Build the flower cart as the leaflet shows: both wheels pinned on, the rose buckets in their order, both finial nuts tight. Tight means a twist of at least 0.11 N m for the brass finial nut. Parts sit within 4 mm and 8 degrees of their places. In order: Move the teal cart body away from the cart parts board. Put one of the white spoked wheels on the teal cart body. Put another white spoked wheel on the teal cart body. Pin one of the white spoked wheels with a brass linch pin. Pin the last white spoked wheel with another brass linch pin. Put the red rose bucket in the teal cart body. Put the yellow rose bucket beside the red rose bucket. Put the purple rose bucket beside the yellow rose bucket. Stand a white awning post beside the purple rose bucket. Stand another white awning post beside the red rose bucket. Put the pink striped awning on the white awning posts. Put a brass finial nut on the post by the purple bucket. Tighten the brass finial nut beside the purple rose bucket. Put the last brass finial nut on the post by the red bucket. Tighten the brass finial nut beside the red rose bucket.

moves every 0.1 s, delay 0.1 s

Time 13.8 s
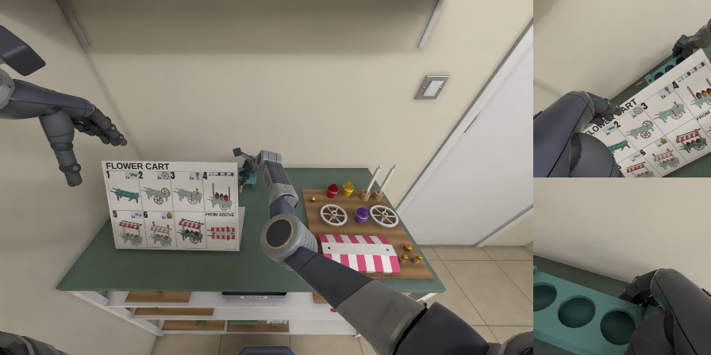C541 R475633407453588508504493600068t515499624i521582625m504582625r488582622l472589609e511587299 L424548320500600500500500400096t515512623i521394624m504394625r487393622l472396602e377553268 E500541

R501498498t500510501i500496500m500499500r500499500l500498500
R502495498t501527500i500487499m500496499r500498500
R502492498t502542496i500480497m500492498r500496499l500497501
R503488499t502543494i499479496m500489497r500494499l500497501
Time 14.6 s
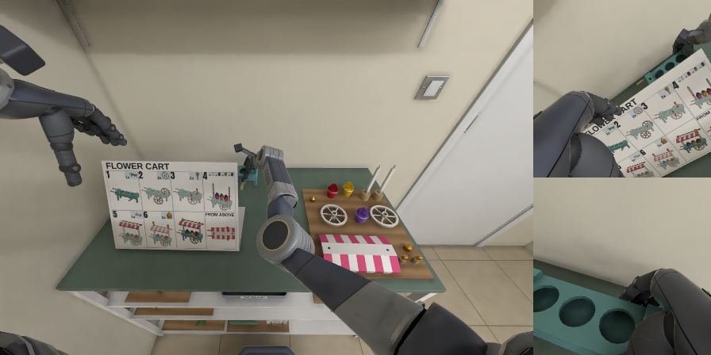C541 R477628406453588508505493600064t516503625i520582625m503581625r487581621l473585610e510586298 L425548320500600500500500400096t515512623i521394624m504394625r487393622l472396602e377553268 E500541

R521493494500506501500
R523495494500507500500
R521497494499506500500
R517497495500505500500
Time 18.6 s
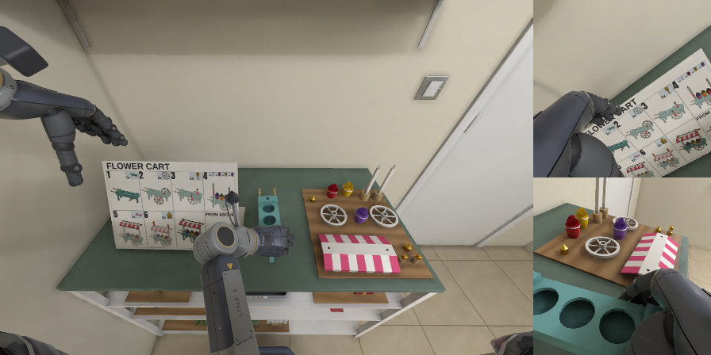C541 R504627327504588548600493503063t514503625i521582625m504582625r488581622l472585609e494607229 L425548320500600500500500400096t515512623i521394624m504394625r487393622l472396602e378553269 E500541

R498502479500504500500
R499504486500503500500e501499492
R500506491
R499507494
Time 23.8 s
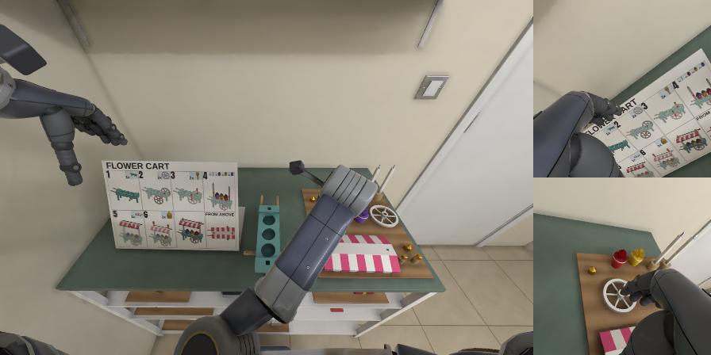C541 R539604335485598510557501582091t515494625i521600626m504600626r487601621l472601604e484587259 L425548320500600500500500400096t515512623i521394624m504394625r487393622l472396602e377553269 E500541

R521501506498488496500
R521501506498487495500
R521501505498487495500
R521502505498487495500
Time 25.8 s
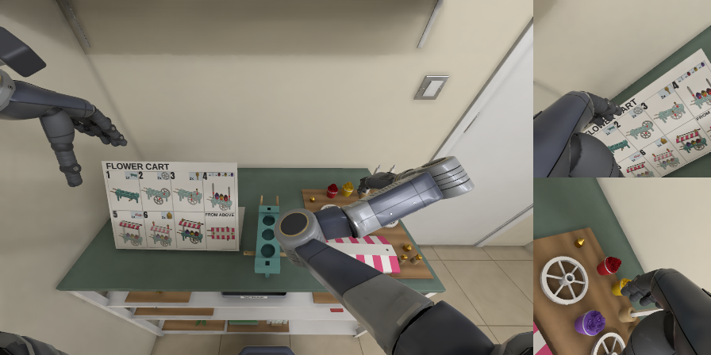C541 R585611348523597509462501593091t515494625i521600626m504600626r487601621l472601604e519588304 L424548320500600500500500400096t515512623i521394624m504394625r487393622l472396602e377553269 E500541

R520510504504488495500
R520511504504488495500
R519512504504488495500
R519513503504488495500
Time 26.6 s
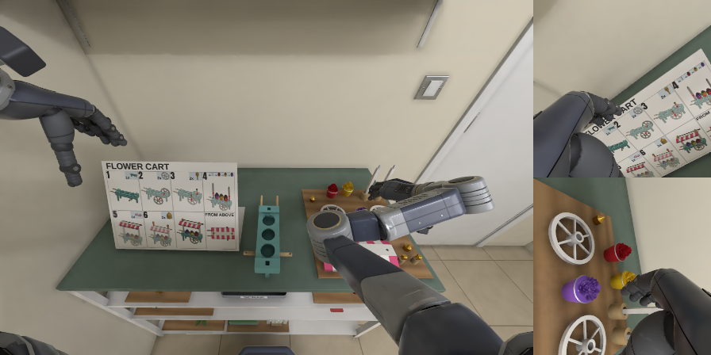C541 R602622353531590530431499573091t515494625i521600626m504600626r487601621l472601604e537594308 L424548320500600500500500400096t515512623i521394624m504394625r487393622l472396602e377553269 E500541

R515512504505490495500
R511509502504492496500
R508507501502495498500
R504504500501498499500
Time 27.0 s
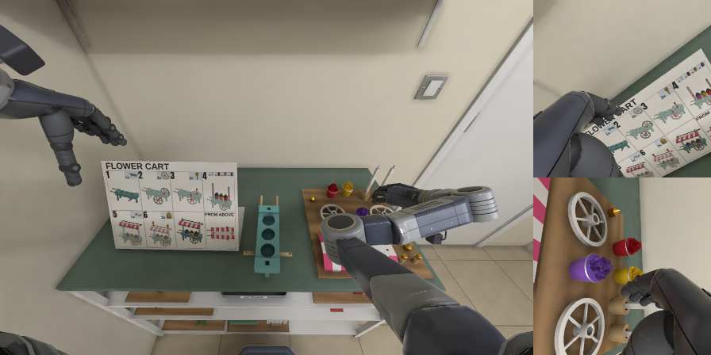C541 R608627355531586541421500561091t515494625i521600626m504600626r487601621l472601604e544597307 L424548320500600500500500400096t515512623i521394624m504394625r487393622l472396602e377553269 E500541

hold
hold
hold
hold
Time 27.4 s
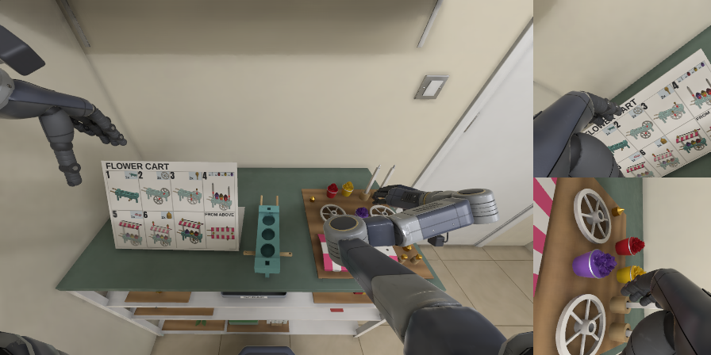C541 R609628356531585542420500560091t515494625i521600626m504600626r487601621l472601604e545598307 L424548320500600500500500400096t515512623i521394624m504394625r487393622l472396602e377553269 E500541

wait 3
Ri500501500m500499500
Rt500498500i498502500m500486499r500492501l500498501
Rt500496499i496504499m500458483r500465494l501482505
Rt500495499i495504499m502448460r501445472l505451497
Rm502463454r503451448l507441470
Rm502486467r501475456l505461452
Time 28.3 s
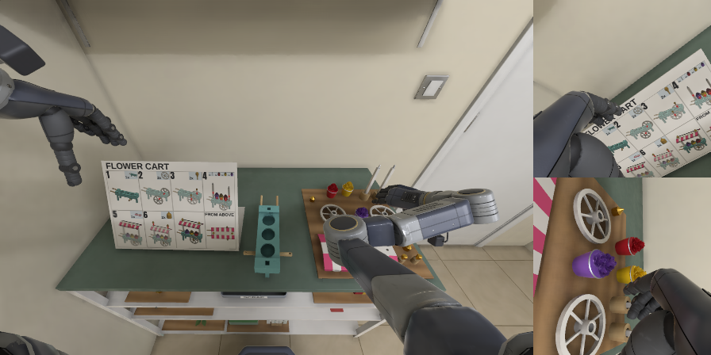C541 R609628356531585542420500560076t515490624i517604625m504558608r489564614l474578609e545598307 L424548320500600500500500400096t515512623i521394624m504394625r487393622l472396602e377553269 E500541

Rr500495475l502487463
Rr501500492
Rr501501496
Rr501500498l501500498
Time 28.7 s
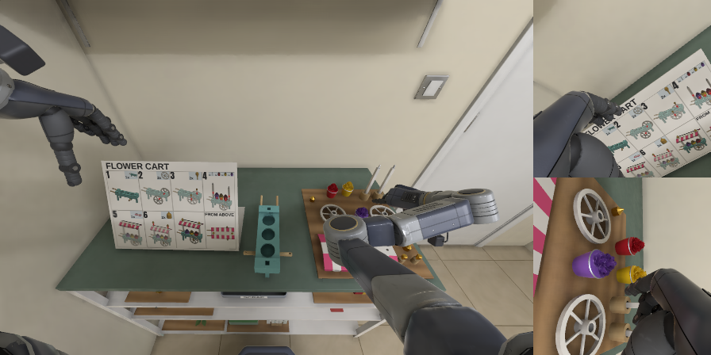C541 R609628356531585542420500560070t515488623i516604624m506544575r489540569l479538563e545598307 L424548320500600500500500400096t515512623i521394624m504394625r487393622l472396602e377553269 E500541

hold
Rl500500498
hold
hold
Rl500501499
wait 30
R500500499t500502501i499499500
R501502500t500513501i499491501
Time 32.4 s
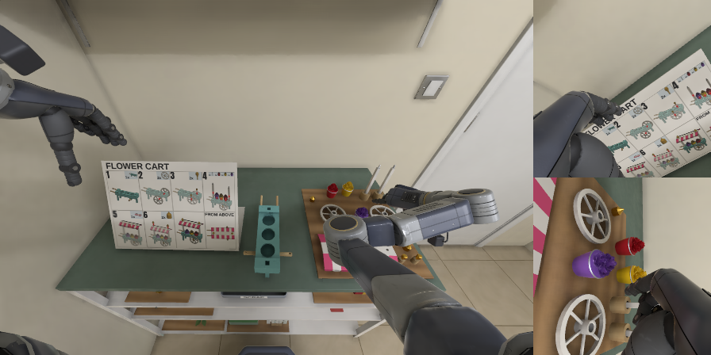C541 R609628356531585542420500560070t515488623i516604624m506544575r490540566l479539560e545598307 L424548320500600500500500400096t515512623i521394624m504394625r487393622l472396602e377553269 E500541

R501505501500499500500t500516501i499488501
R502508502t500512500
R503510503t500510499i500496498
R503511502t500512500i500494499e501501499
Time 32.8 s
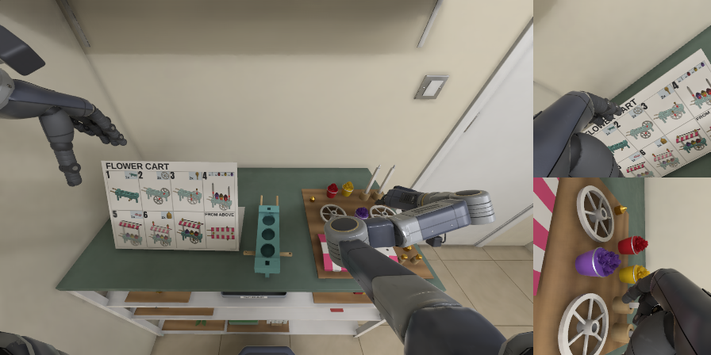C541 R610631357531585542419500559048t515504624i515590626m506544575r490540566l479539560e546598307 L424548320500600500500500400096t515512623i521394624m504394625r487393622l472396602e377553269 E500541

R502511502501500500500t500513500i500490499
R502511503t500510500i500488500
R502510503t500503500i500490500
R502507502500499500500t500502500i500495500
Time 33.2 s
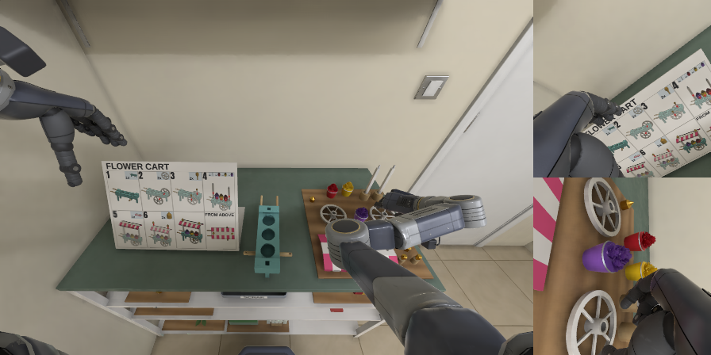C541 R611636358531585543419500559029t515517624i515579625m506544575r490540566l479539560e547600306 L424548320500600500500500400096t515512623i521394624m504394625r487393622l472396602e377553269 E500541

R501504501i500497500
R501502500i501496500m500500499r500500499
Rt501513498i502485498m500500497r500500498l500500498
Rt501505499i501495499m500500499r500500499l500500499
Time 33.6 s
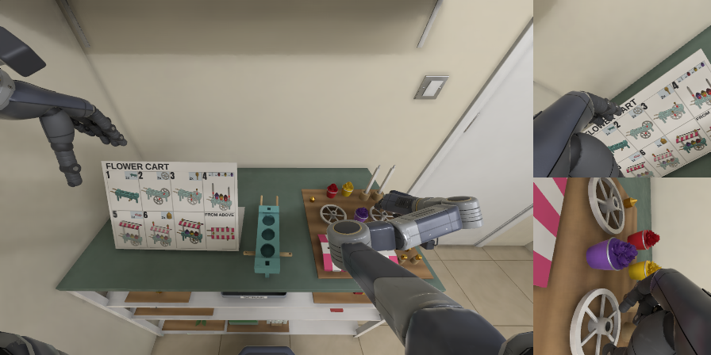C541 R611638359531585543419500558025t515518624i515573625m506544574r490540566l479539560e548600306 L424548320500600500500500400096t515512623i521394624m504394625r487393622l472396602e377553268 E500541

Rt500499500i499504500m500500501r500500501
Rl500500501
R500501500i499505501
R500503501
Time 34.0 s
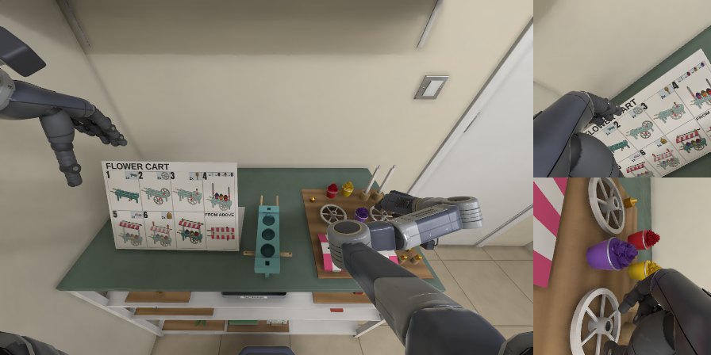C541 R611638359531585543419500558023t515520624i515574625m506544574r490540566l478539559e548600306 L424548320500600500500500400096t515512623i521394624m504394625r487393622l472396602e377553268 E500541

R501505501
R501507500500501499500
R501508501
R501507501
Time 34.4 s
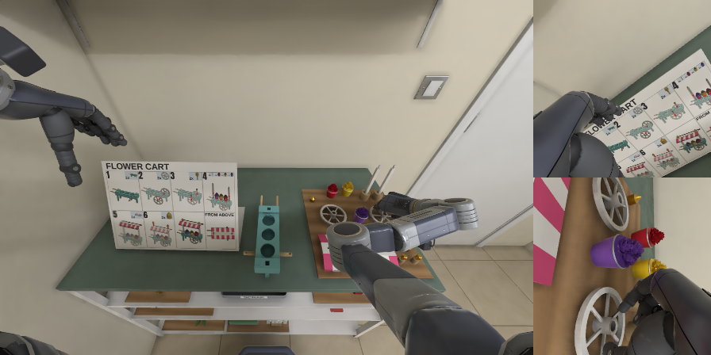C541 R611641360532585543419501559024t515520624i515574625m506544574r490540567l478539560e547601305 L424548320500600500500500400096t515512623i521394624m504394625r487393622l472396602e377553268 E500541

R500505501
R500503500
hold
R501500499
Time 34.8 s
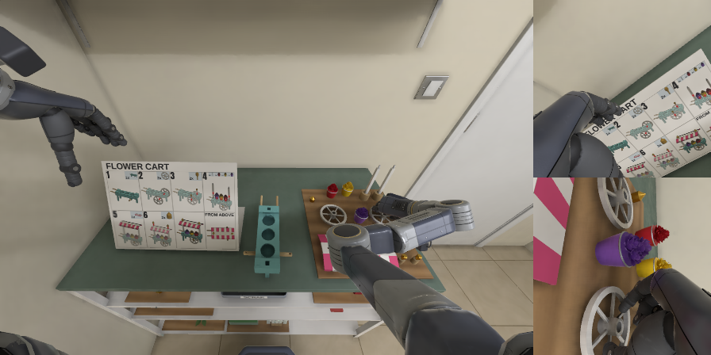C541 R611643360532585543419501559024t515520624i515574625m506544574r490540567l478539560e547602304 L424548320500600500500500400096t515512623i521394624m504394625r487393622l472396602e377553268 E500541

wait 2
Rt500504500i500496500
Rt500505500i500495500
Ri500495500
Rt500504500i500495500
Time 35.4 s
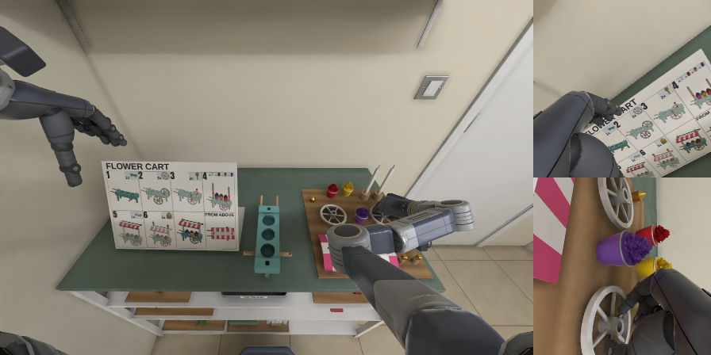C541 R612643360532585543419501559019t515523624i515571625m506544574r490540567l478539560e548602304 L424548320500600500500500400096t515512623i521394624m504394625r487393622l472396602e377553268 E500541

Ri500495500
Rt500503500i500495500
Rt500503500i500494500
Rt500503500i500494500
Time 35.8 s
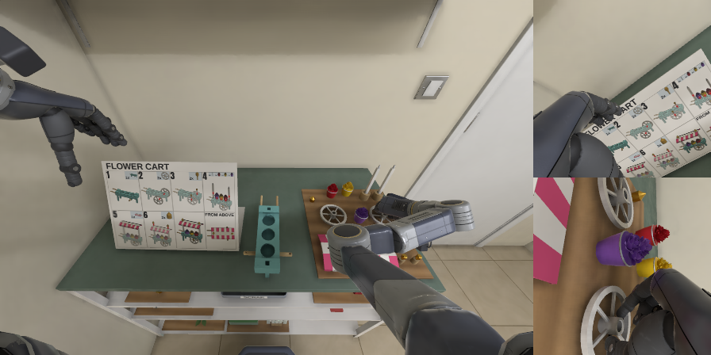C541 R612643360532585543419501559013t515527624i515565626m506544574r490540567l478539560e548602304 L424548320500600500500500400096t515512623i521394624m504394625r487393622l472396602e377553268 E500541

Rt500503500i501494500
Rt500504500i501494500
Rt500503499i501495498r500500499
Rt501513497i502486495m500500498r500500498l501500498
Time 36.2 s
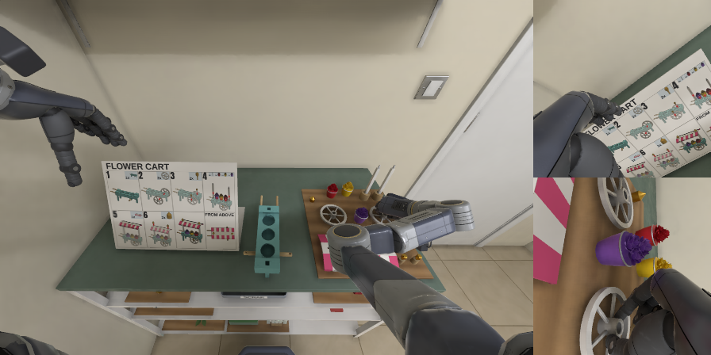C541 R612643360532585543419501559008t515529624i516560626m506544574r490540567l478539560e548602305 L424548320500600500500500400096t515512623i521394624m504394625r487393622l472396602e377553269 E500541

Rt502522492i504478490m500500497r500500497
Rt502525491i504477490r500500497l501500497
Rt503526491i503476489m500500497r500500497
Rt504524491i500475488m500500497r500500497l501500497
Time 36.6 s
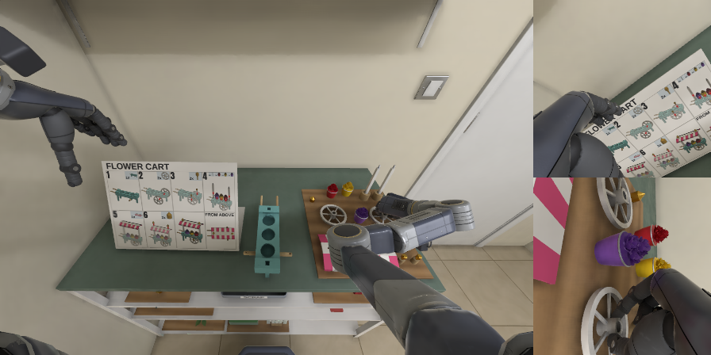C541 R612643360532585543419501559005t513531624i518559625m506544572r490540563l479539557e548602305 L424548320500600500500500400096t515512623i521394624m504394625r487393622l472396602e377553269 E500541

R501499499t506525491i504476489m500500497r500500497
R500496499m500500497r500500497l500500498e499496503
R500494499m500500497r500500497l500500498
R500492500
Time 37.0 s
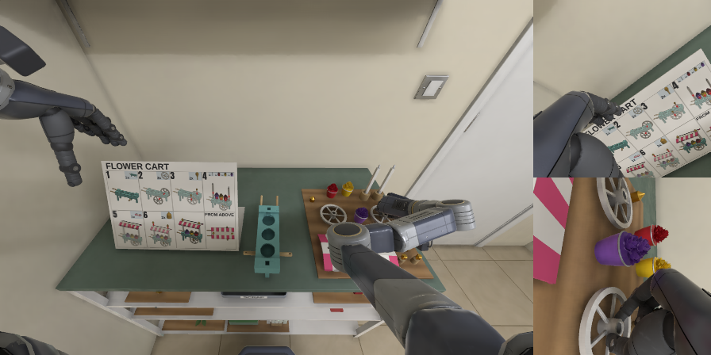C541 R612642360532585543419500559006t516530624i516558625m506544568r491540560l479539554e547602305 L424548320500600500500500400096t515512623i521394624m504394625r487393622l472396602e377553269 E500541

R501490499t503525491m500500497r499501498l500501498
R501487498
R500485498
R499483498t502525491m500501498r500501499l500501499
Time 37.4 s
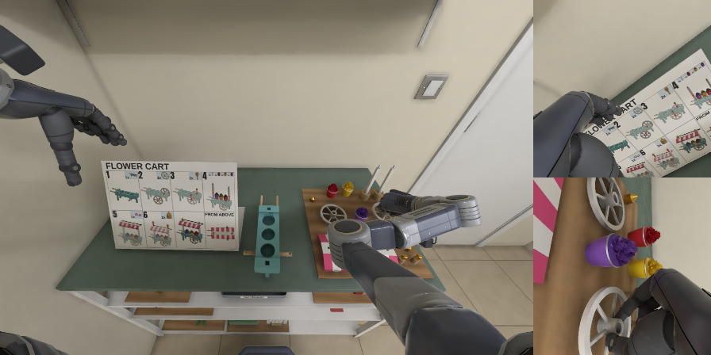C541 R612637360532585543419501559006t516530624i516558625m506544565r490540558l479540552e548600306 L424548320500600500500500400096t515512623i521394624m504394625r487393622l472396602e377553269 E500541

R498482496
R498484496e497492504
R498486496r500502499l500501499
R498489497
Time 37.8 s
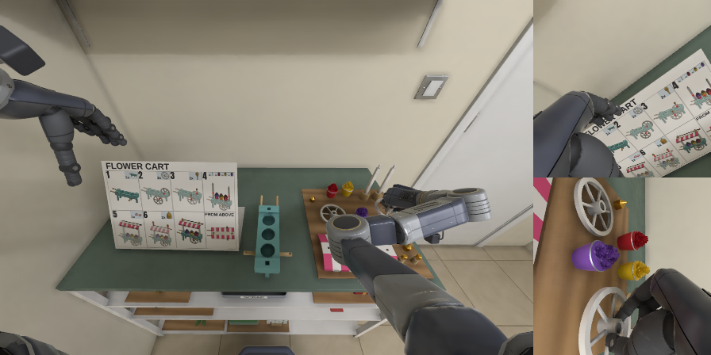C541 R611630359532585543419501559006t516530624i516558625m507545563r490541557l478541551e547597307 L424548320500600500500500400096t515512623i521394624m504394625r487393622l472396602e377553269 E500541

R499494497
hold
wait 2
Lm500501500
Li498500500m500515500r500508501l500501501
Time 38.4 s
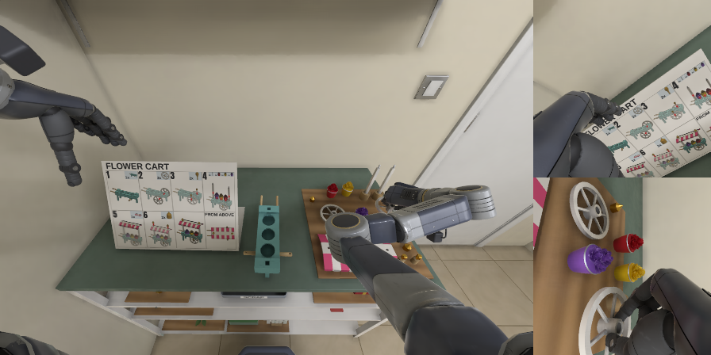C541 R610628358532585543419501559006t516530624i516558625m507545563r490543556l478542551e546596308 L424548320500600500500500400096t515512623i521394624m504394625r487393622l472396602e377553269 E500541

Li496500500m500547485r500538496l502520507
Li495500500m501555465r502563471l505552498
Lm502541453r502553450l507562471
Li498500500m502517464r502526452l505541452
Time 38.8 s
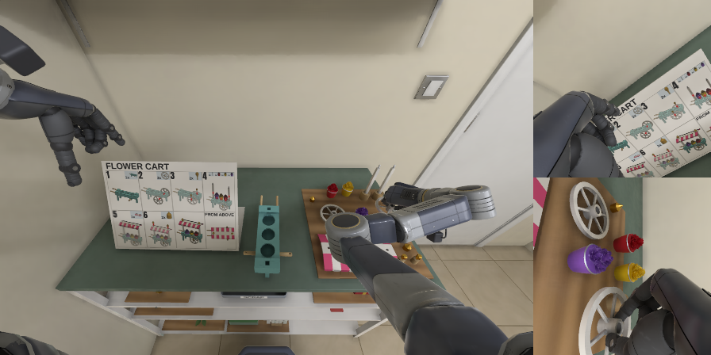C541 R610628358532585543419501559006t516530624i516558625m507545563r490543556l478542551e547596308 L424548320500600500500500400076t515512623i517395624m505447601r488447606l475435607e377553269 E500541

Lm501505483r501505473l502514462
Ll500500483
Lm500501499
R498496498500501501500 L503502498500502501500r500499499l500499498
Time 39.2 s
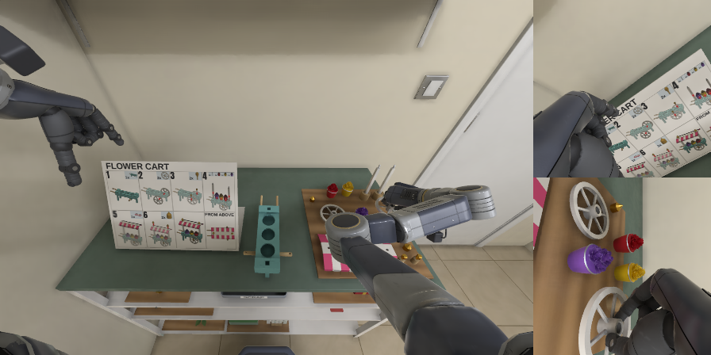C541 R610628358532585543419501559006t516530624i516558625m507545563r490543556l478542551e547596308 L424548320500600500500500400072t515512623i515395624m506456575r490460567l478462562e377553269 E500541

R492489495498503503500 L506505496500504502500r500499499l501499499e499500497
R486482492495505504500 L509509494501507503500l501500499e497499491
R482477491493506505500 L511512493501510505500e496499489
R480475489492507507500 L513515491501512505500l500500499e496499487
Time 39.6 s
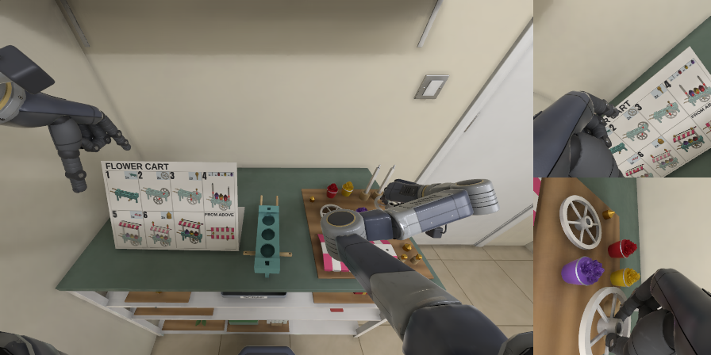C541 R606623356530588537423500563006t516530624i516558625m507545563r490543556l478542551e544595308 L427551318496600501491500400072t515512623i515394624m506457575r490460566l479461560e376553267 E500541

R478477488492508508500 L515516489501513505500e496500487
R478482489492508508500 L516517489501513506500e496500488
R480490489493507509500 L517518490502513506500e497499488
R482495490493507509500 L518518490502514505500e498499489
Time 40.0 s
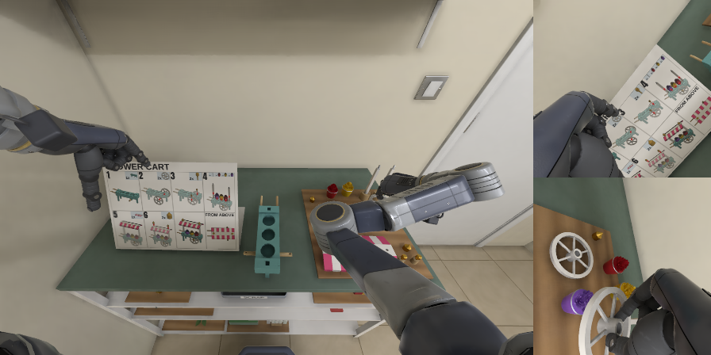C541 R596614351523595523431499572006t516530624i516558625m507545563r490543556l478542551e537589310 L433559315487599504472500404072t515512623i515394624m506457575r490460566l479461559e375553261 E500541

R483498490493508510500 L519517491502513505500e498501494
R484498490494509510500 L519518491502513504500
R484499490495509510500e488490500 L519518491502513504500
R485499491495509511500e487482501 L519518492502513504500
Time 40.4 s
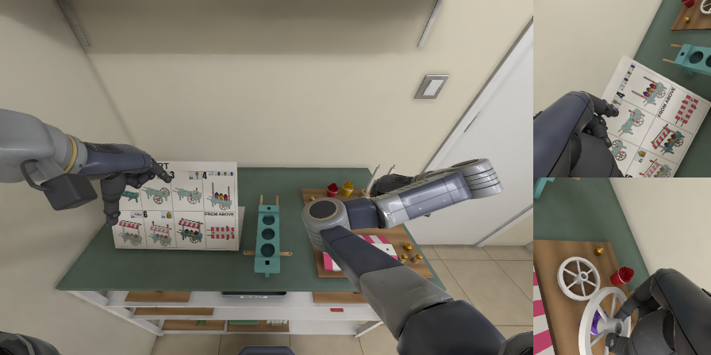C541 R588613346510599511441497580006t516530624i516558625m507545563r490543556l478542551e532586310 L441566311481598510453500412072t515512623i515394624m506457575r490460566l479461559e374553259 E500541

R486499490495509512500e488478502 L520518492503512505500
R486500489496509512500e489477502 L520517492503512504500
R487500490496509511500e489476502 L521517492503512504500
R487499491496509511500e492475502 L521518493503512504500
